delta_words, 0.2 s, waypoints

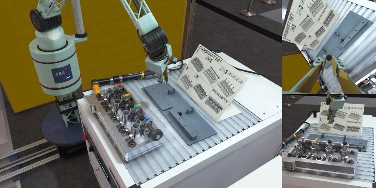R 122 750 1062, 20 88 44, -44 48 -76, 24. Camera 995, 0 63 78, 100 0 0

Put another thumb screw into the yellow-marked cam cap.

R left 31 up 1 near 8 tipnear 4 ccw 7 tipright 5 close 24
